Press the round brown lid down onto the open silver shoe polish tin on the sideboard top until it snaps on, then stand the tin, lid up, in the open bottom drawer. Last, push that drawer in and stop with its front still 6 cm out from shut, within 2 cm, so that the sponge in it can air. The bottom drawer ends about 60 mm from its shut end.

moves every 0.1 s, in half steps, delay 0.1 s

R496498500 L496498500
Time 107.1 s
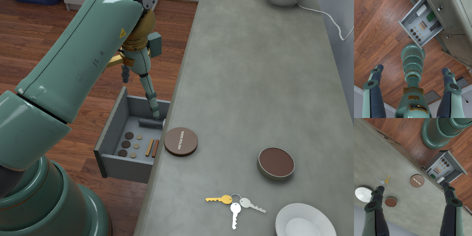C548 R487580338500600500443500582083t500451596i500549597e449563294 L441571428500600500557500418083t500550596i500451597e397555464

R496504500 L496504500
R496516500e503520503 L497516501e502516501
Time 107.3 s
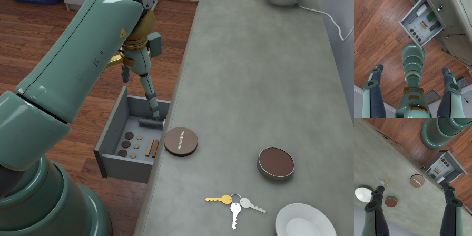C548 R487580338500600500443500582083t500450596i500549597e449563294 L441572428500600500557500418083t500550596i500451597e397555464

R496530499e505538504 L497530501e504530501
R498542499e505548504 L497542501e504542501
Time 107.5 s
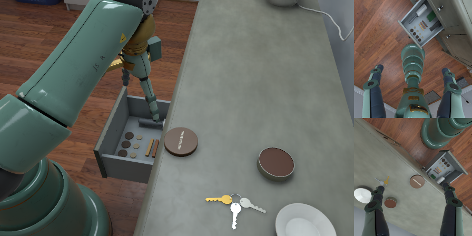C548 R487584338500600500443500582083t500450596i500549597e449566294 L441575428500600500557500418083t500550596i500451597e397559464

R497550501e500542500 L497552501e503550503
R496550500e499536497 L497550501e503548503
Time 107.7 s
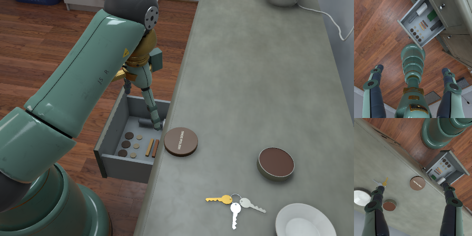C548 R487590338500600500443500582083t500450596i500549597e449571294 L441581428500600500557500418083t500550596i500451597e398564465

R496544499e499536497 L496544500e503544503
R496540499e502538501 L496540499e506542502
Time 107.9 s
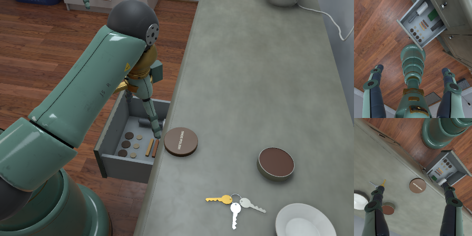C548 R487595338500600500443500582083t500450596i500549597e449574293 L441586428500600500557500418083t500550596i500451597e398569465

R496540500e502538501 L498540499e506542502
R496540500e502538501 L497540501e506542502
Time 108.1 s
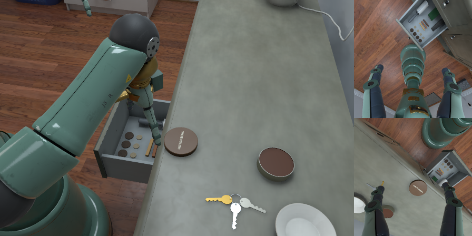C548 R487599338500600500443500582083t500450596i500549597e449578293 L441591428500600500557500418083t500550596i500451597e398574466

R496540499e502536501 L496538500e505542504
R494534498e502538501 L496534500e506540502
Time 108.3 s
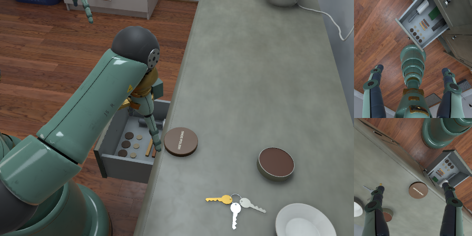C548 R487604338500600500443500582083t500450596i500549597e448581293 L441595428500600500557500418083t500550596i500451597e399578466

R494524498e505540504 L496526499e506534500
R496512499 Le504516500
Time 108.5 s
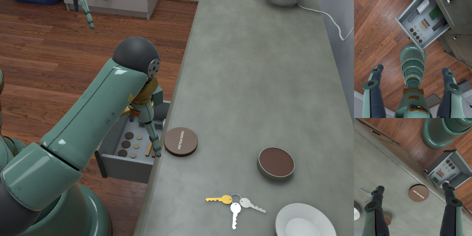C548 R487607338500600500443500582083t500450596i500549597e448585293 L441598428500600500557500418083t500550596i500451597e399582466

R496502499
hold
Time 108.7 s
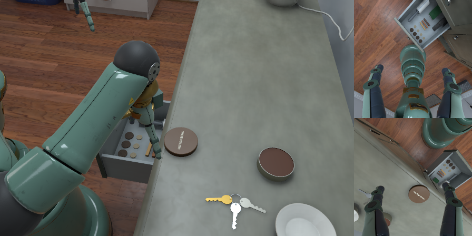C548 R487607338500600500443500582083t500450596i500549597e448585293 L441598428500600500557500418083t500550596i500451597e399582466

hold
hold
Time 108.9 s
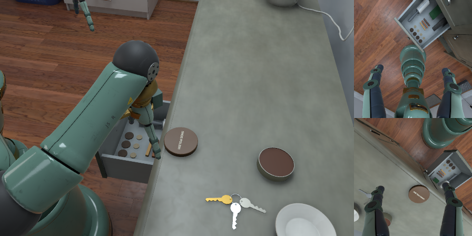C548 R487607338500600500443500582083t500450596i500549597e448585293 L441598428500600500557500418083t500550596i500451597e399582466

R501506509504506491500 L484494509e488494508
R505514519507514481500 L466486515e468476522
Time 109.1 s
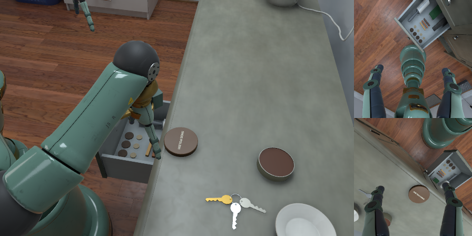C548 R487608339502600501444500583083t500450596i500549597e448584292 L440598428500600500557500418083t500550596i500451597e398581467

R508518524509518476500 L449476525e450464528
R509520527511520472500 L436468533e434456530
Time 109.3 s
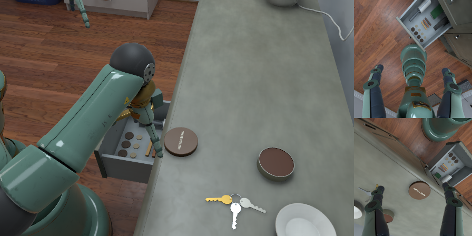C548 R489610342511599504450502587083t500450596i500549597e446582291 L435596431500600500557500418083t500550596i500451597e393577470

R511522528511520472500 L427462538e417450530
R511522526512520475500 L422460540e409450524
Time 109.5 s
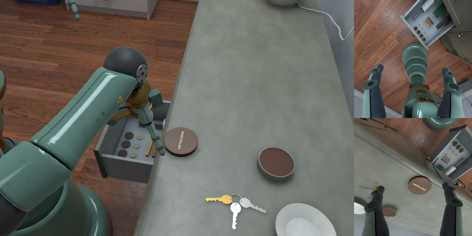C548 R491612345522597507457504590083t500450596i500549597e445580291 L428592435500600500557500418083t500550596i500451597e384572474

R511520526512520475500 L422458540e405454517
R511520526511520472500 L423458537e405456508
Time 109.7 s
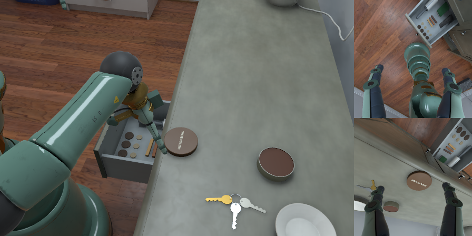C548 R492615348532594509465503594083t500450596i500549597e445580291 L420587439500600500557500418083t500550596i500451597e373567476

R511522526511520472500 L424460535e409466501
R511522526513518473500 L430462531e421480499
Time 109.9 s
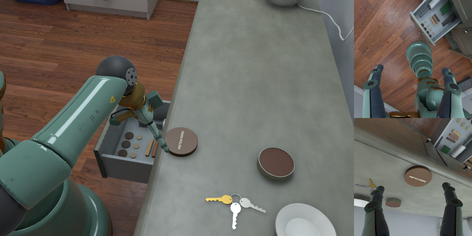C548 R494617351542590509472503596083t500450596i500549597e446581291 L411583443500600500557500418083t500550596i500451597e363563476

R509520525511516477500 L446472524e445494498
R507516520508514480500 L463482518e462498498
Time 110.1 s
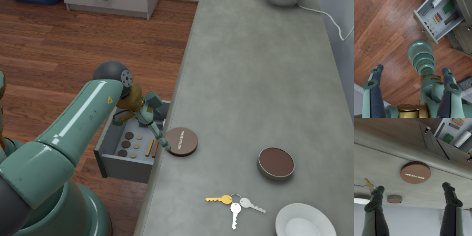C548 R496619353551585511478501598083t500450596i500549597e447584292 L405580446500600500557500418083t500550596i500451597e356562476

R504508512505510487500 L481490510
R500502506 L493496502
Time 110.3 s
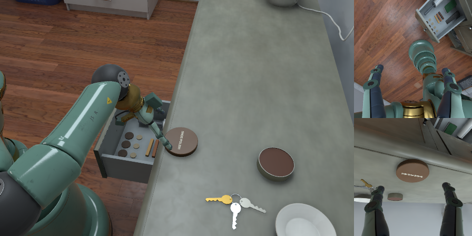C548 R496621355556582510482500598083t500450596i500549597e448586292 L403579447500600500557500418083t500550596i500451597e353562476

hold
hold
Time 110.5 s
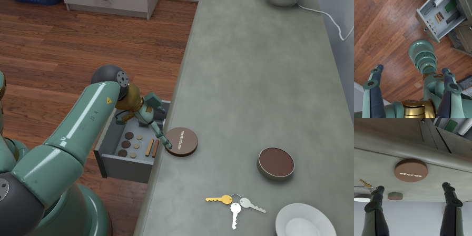C548 R496621355556582510483500599083t500450596i500549597e448586293 L403579447500600500557500418083t500550596i500451597e353562476

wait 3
R497498497 L496498499
hold
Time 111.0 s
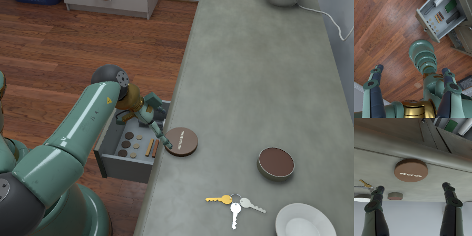C548 R496621355556582510483500599083t500450596i500549597e448586293 L403579447500600500557500418083t500550596i500451597e353562476

R496498499
hold
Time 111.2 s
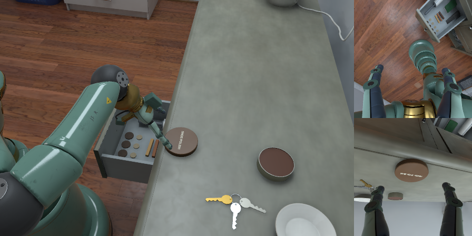C548 R496621355556582510483500599083t500450596i500549597e448586292 L403579447500600500557500418083t500550596i500451597e353562476

hold
R509514499
R522532500
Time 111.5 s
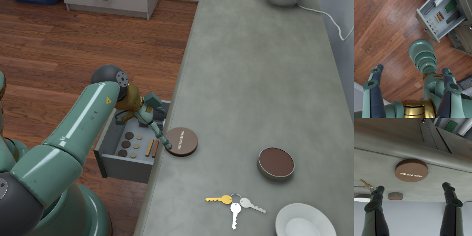C548 R497621355556582510483500598083t500450596i500549597e448587293 L403579447500600500557500418083t500550596i500451597e353562476

R527540502
R529542503
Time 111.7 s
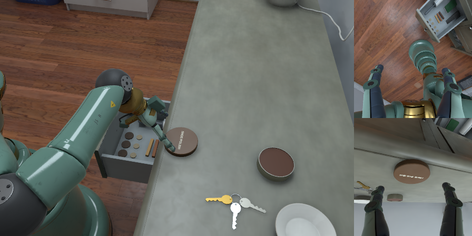C548 R500625355556582510483500599083t500450596i500549597e450590294 L403579447500600500557500418083t500550596i500451597e353562476

R526538504
R519530501
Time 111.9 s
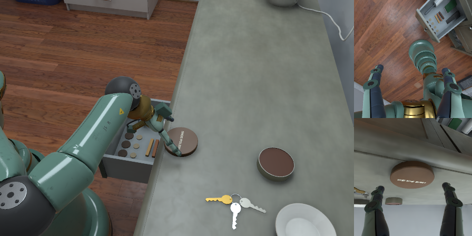C548 R503630356556582510483500598083t500450596i500549597e451594295 L403579447500600500557500418083t500550596i500451597e353562476

R508516501
hold
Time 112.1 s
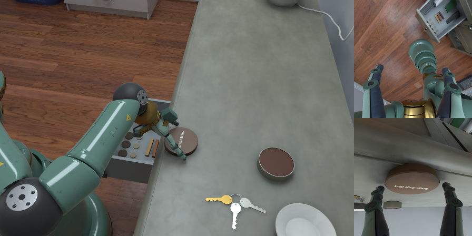C548 R505633356556582510483500598083t500450596i500549597e451596296 L403579447500600500557500418083t500550596i500451597e353562476

R498498499
Rt500504500i500495500
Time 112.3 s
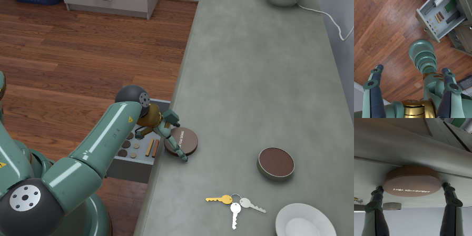C548 R505633356556582510483500598083t500451597i500548597e451596296 L403579447500600500557500418083t500550596i500451597e353562476

Rt500505500
Rt500505500i500496500
Rt500504500i500496500
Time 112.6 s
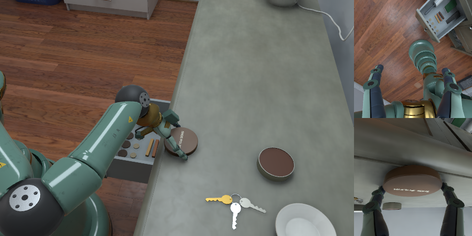C548 R505633356556582510483500598079t500455596i500545597e451596296 L403579447500600500557500418083t500550596i500451597e353562476

Rt500503501i500494501
Rt500510503i500481503
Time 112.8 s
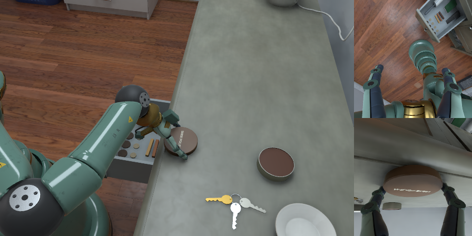C548 R505633356556582510483500598078t500455596i500544597e451596296 L403579447500600500557500418083t500550596i500451597e353562476

Rt500519503i500470501
Rt500521502i500468500
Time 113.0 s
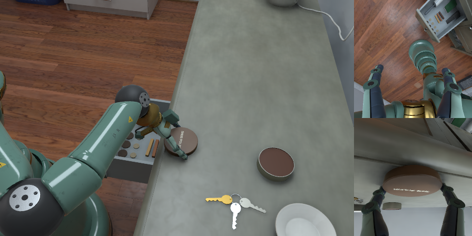C548 R505633356556582510483500598075t500456597i500542597e451596296 L403579447500600500557500418083t500550596i500451597e353562476

R498494499t500522501i500468499
R501480498
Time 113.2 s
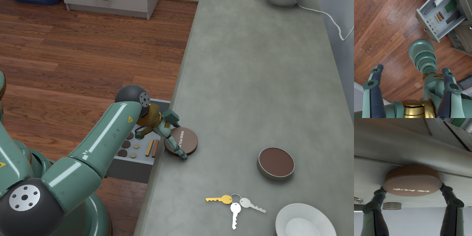C548 R505633356556582510483500599074t500457597i500542597e451596296 L403579447500600500557500418083t500550596i500451597e353562476

R509462495
R528448489501504498500
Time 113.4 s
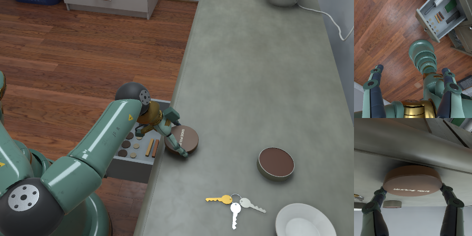C548 R506629356556582510483500598074t500457597i500542597e452595296 L403579447500600500557500418083t500550596i500451597e353562476

R550442483501508498500
R571458478500514500500
